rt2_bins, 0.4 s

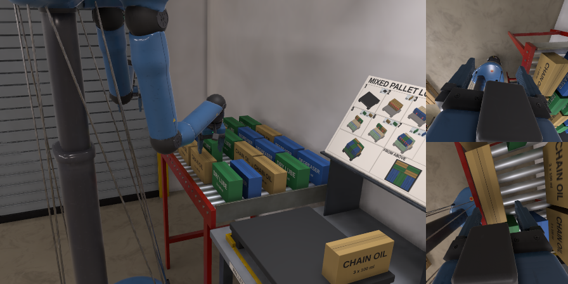R 415 59 139, 6 33 -94, 98 -19 0, 76. L 252 658 184, 0 0 -100, 94 -34 0, 94. Base. Camera -244 -1205 687, 44 83 -34, 88 -47 1

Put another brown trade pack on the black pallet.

0 123 163 112 127 127 141 49 128 128 128 128 128 128 0 128 128 128
